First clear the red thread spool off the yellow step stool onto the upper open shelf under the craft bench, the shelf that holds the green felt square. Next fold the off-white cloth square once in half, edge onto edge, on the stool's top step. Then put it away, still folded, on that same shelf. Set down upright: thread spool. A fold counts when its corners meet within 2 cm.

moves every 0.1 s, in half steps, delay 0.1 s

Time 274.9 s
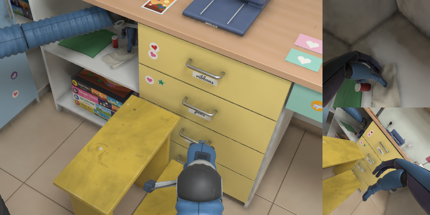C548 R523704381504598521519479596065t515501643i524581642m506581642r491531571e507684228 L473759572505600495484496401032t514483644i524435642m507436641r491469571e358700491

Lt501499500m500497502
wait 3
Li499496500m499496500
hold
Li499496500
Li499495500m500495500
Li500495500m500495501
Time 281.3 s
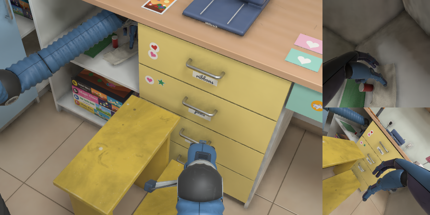C548 R523704381504598521519479596065t515501643i524581642m506581642r491531571e507684227 L475755573500600500493500400056t515481644i523410642m506409642r491469571e378721471

Li501507500m501507500
L498494494i501509500m500510500
L493486488i500510500m500510500
L486484477500498500500i500510500m500510500
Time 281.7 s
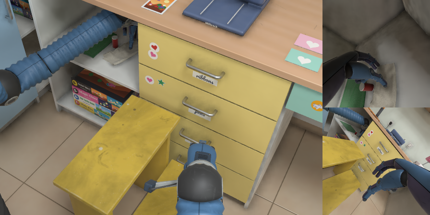C548 R523704381504598521519479596065t515501643i524581642m506581642r491531571e507684227 L474754572500600500493500400050t514483644i524418642m506418642r491469571e378721471

L481488463500496500500i500511500m500510500
L477494453502494500500i500511500m500511500
L473494452502494500500t500497500i500499500m499500500
L471494452502496500500t501493500i500500499m500500499r500500498
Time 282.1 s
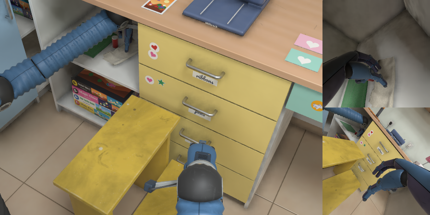C548 R523704381504598521519479596065t515501643i524581642m506581642r491531571e507684227 L470752564500600502496502400037t514483644i524431642m506431642r491469571e373725467

L469496454502496500500t501500500i500503500m500503500r501500500
L465496456t500503500i500504500m500504500r500500501
L463494458502500502500i500504501m500504501r500500501
L465494460504500502500i500502500m500502500
